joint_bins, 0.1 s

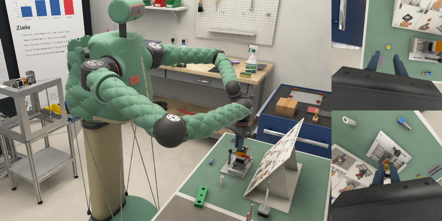R joints 83 23 -95 102 -98 83 -151, 713 64 133, 0 0 -100, -78 63 0, 17. L joints 71 68 -85 129 -126 72 62, 663 305 151, 42 -3 -91, -8 -100 0, 39. Torso joints 774. Base. Camera 1040 -1224 900, -46 79 -41, 86 51 1

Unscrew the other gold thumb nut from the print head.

128 128 128 128 128 128 124 73 128 128 128 128 128 128 128 90 128 128 128 128
